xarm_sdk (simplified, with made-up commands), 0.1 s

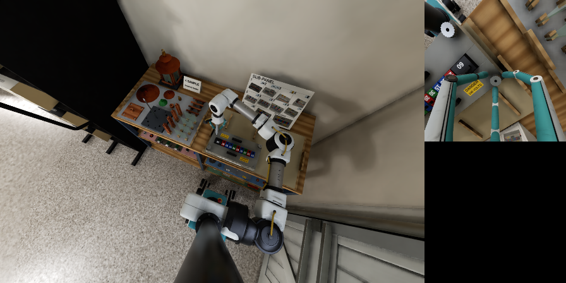R 521 148 90, 0 -1 -100, 96 29 0, 38, tips 0 -26 200, 21 13 200, -22 13 200. Base. Camera 90 17 989, 35 13 -93, 36 -93 0
arm.set_servo_cartesian([520.9, 148.0, 90.4, -179.9, 0.5, 106.8])
arm.set_gripper_position(187)
arm.move_thumb(0.0, -25.8, 199.8)
arm.move_index(21.5, 13.1, 199.7)
arm.move_middle(-22.3, 13.0, 199.8)
base.move(0.0, 0.0, 0.0)

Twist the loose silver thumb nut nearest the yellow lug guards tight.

arm.set_servo_cartesian([521.7, 148.1, 90.5, -179.9, 0.4, 142.8])
arm.set_gripper_position(185)
arm.move_index(21.4, 13.1, 199.8)
arm.move_middle(-22.2, 12.9, 199.9)
base.move(0.0, 0.1, 0.0)
